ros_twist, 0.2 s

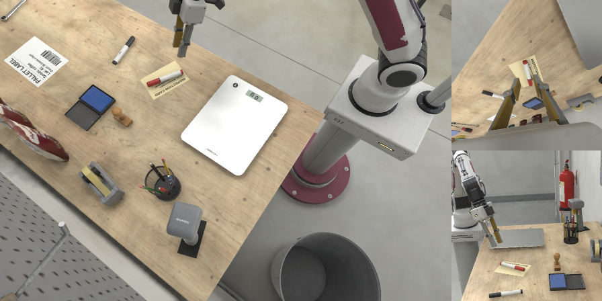R 309 -597 125, 33 -20 -92, 51 86 0, 34. Camera 720 -99 794, -28 -24 -93, -57 82 -4

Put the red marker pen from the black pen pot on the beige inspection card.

twist: {linear: {x: 0.001, y: 0.001, z: 0.005}, angular: {x: 0.00, y: 0.00, z: 0.00}}
gripper: {position: 0.034}
